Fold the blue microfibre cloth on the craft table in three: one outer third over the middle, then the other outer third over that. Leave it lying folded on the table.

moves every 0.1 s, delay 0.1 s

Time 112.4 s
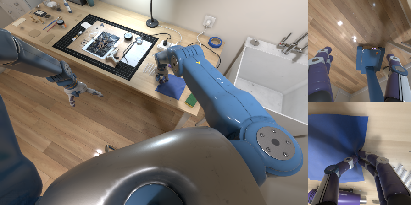C565 R515703391505600499407505535000t500488645i512504647m488503647e531589330 L410660332500600500595500532126t500575645i512426647m488426647e426532287

hold
hold
R509496477498500504500
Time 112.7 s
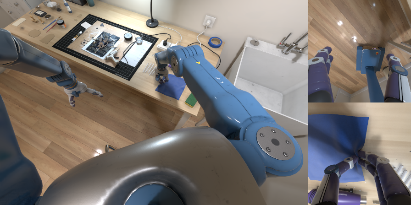C565 R515703391505600499407505535000t500488645i512504647m488503647e531589330 L410660332500600500595500532126t500575645i512426647m488426647e426532286

R510486479500500509500
R512482483502500510500
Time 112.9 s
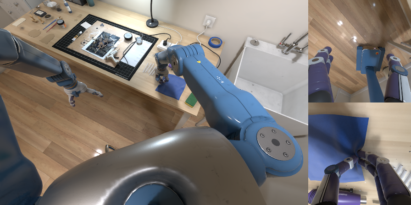C566 R516701390501600501406501535000t500488645i512504647m488503647e533580332 L410660332500600500595500532126t500575645i512426647m488426647e426531286

R515482485503500510500
R517484485502500510500
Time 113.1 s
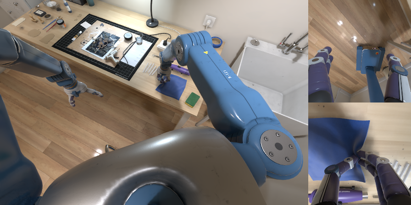C566 R517698388495600502407495535000t500488645i512504647m488503647e534575333 L410660332500600500595500532126t500575645i512426647m488426647e426531286

R519486488503500511500
R519490492504500511500
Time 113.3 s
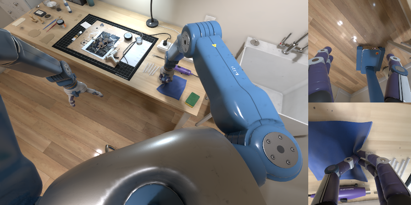C565 R520695386488599504407488535000t500488645i512504647m488503647e539569334 L410660332500600500595500532126t500575645i512426647m488426647e426531286

R519495492504500510500
R519500491503500510500
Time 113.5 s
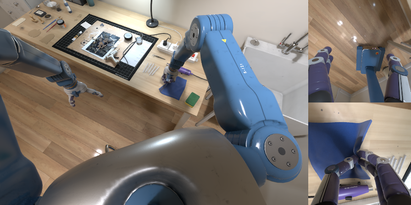C566 R525693384479598508409478535000t500489645i512504647m488503647e547564335 L410660332500600500595500532126t500575645i512426647m488426647e426531286

R518503490503500510500
R516508490504499511500
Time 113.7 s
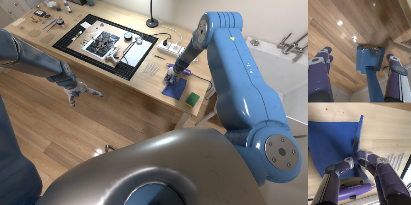C566 R529693383473596510411471535000t500489645i512504647m488503647e553564335 L410660332500600500595500532126t500575645i512426647m488426647e426531286

R513511492505499511500
R510515494505500510500
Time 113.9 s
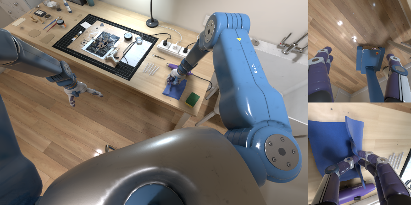C566 R531694382467594511412466534000t500489645i512504647m488503647e555566335 L410660332500600500595500532126t500575645i512426647m488426647e426531286

R507516494504500509500
R503510495503500506500
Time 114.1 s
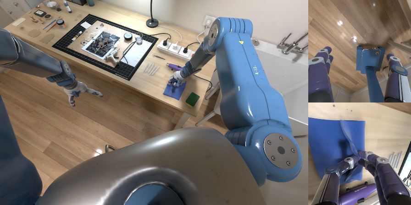C566 R533698381461591514415458533000t500489645i512504647m488503647e559569336 L410660332500600500595500532126t500575645i512426647m488426647e425531286

hold
hold
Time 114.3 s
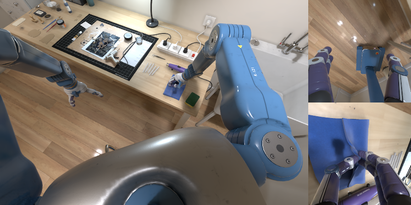C566 R533700381456589516417453532000t500489645i512504647m488503647e560573335 L410660332500600500595500532126t500575645i512426647m488426647e425531286

hold
hold
